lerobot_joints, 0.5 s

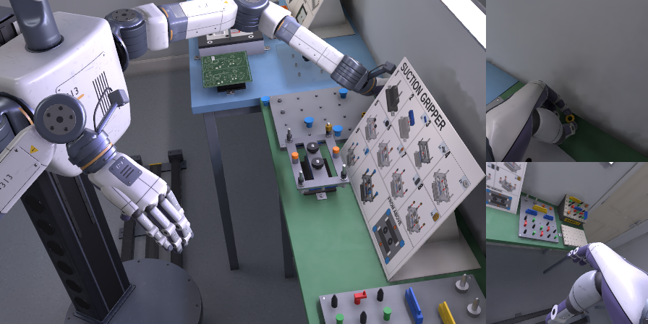R joints 89 63 -55 123 76 -99 54, 478 -262 1129, 0 0 -100, 100 0 0, 96, tips 15 -12 123, 21 106 124, 4 106 125, -13 107 122, -28 104 102. L joints 80 59 -103 70 41 -56 133, 673 560 838, 50 -4 -87, -9 -100 0, 2, tips 15 -34 124, 16 -60 125, 6 -43 71, -10 -40 63, -21 -39 57. Torso joints 657. Base. Camera 934 -709 1754, -40 65 -64, 89 45 -10
{"right_j1.pos": 88.7, "right_j2.pos": 63.2, "right_j3.pos": -54.6, "right_j4.pos": 123.1, "right_j5.pos": 76.4, "right_j6.pos": -99.0, "right_j7.pos": 53.7, "right_grip.pos": 100, "right_thumb_x.pos": 15.0, "right_thumb_y.pos": -12.0, "right_thumb_z.pos": 123.1, "right_index_x.pos": 21.1, "right_index_y.pos": 105.7, "right_index_z.pos": 124.2, "right_middle_x.pos": 4.0, "right_middle_y.pos": 106.2, "right_middle_z.pos": 125.3, "right_ring_x.pos": -12.5, "right_ring_y.pos": 106.7, "right_ring_z.pos": 121.6, "right_little_x.pos": -28.1, "right_little_y.pos": 104.4, "right_little_z.pos": 102.2, "left_j1.pos": 80.0, "left_j2.pos": 58.7, "left_j3.pos": -103.2, "left_j4.pos": 70.2, "left_j5.pos": 41.2, "left_j6.pos": -55.8, "left_j7.pos": 132.5, "left_grip.pos": 2, "left_thumb_x.pos": 15.3, "left_thumb_y.pos": -34.3, "left_thumb_z.pos": 124.0, "left_index_x.pos": 15.9, "left_index_y.pos": -60.0, "left_index_z.pos": 124.8, "left_middle_x.pos": 6.3, "left_middle_y.pos": -43.3, "left_middle_z.pos": 71.2, "left_ring_x.pos": -9.9, "left_ring_y.pos": -39.9, "left_ring_z.pos": 63.2, "left_little_x.pos": -21.0, "left_little_y.pos": -38.9, "left_little_z.pos": 56.6, "t1.pos": 656.9, "forward.pos": 0.0, "left.pos": 0.0, "turn_left.pos": 0.0}

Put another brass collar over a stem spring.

{"right_j1.pos": 88.7, "right_j2.pos": 63.2, "right_j3.pos": -54.6, "right_j4.pos": 123.1, "right_j5.pos": 76.4, "right_j6.pos": -99.0, "right_j7.pos": 53.7, "right_grip.pos": 100, "right_thumb_x.pos": 14.9, "right_thumb_y.pos": -11.9, "right_thumb_z.pos": 123.1, "right_index_x.pos": 21.1, "right_index_y.pos": 105.6, "right_index_z.pos": 124.3, "right_middle_x.pos": 3.9, "right_middle_y.pos": 106.2, "right_middle_z.pos": 125.3, "right_ring_x.pos": -12.6, "right_ring_y.pos": 106.7, "right_ring_z.pos": 121.6, "right_little_x.pos": -28.1, "right_little_y.pos": 104.3, "right_little_z.pos": 102.2, "left_j1.pos": 80.9, "left_j2.pos": 59.4, "left_j3.pos": -102.7, "left_j4.pos": 71.4, "left_j5.pos": 41.5, "left_j6.pos": -56.9, "left_j7.pos": 131.6, "left_grip.pos": 0, "left_thumb_x.pos": 15.7, "left_thumb_y.pos": -38.3, "left_thumb_z.pos": 123.1, "left_index_x.pos": 15.6, "left_index_y.pos": -57.1, "left_index_z.pos": 124.1, "left_middle_x.pos": 6.3, "left_middle_y.pos": -43.4, "left_middle_z.pos": 66.9, "left_ring_x.pos": -9.9, "left_ring_y.pos": -40.5, "left_ring_z.pos": 60.2, "left_little_x.pos": -20.9, "left_little_y.pos": -39.9, "left_little_z.pos": 54.3, "t1.pos": 656.9, "forward.pos": 0.0, "left.pos": 0.0, "turn_left.pos": 0.0}
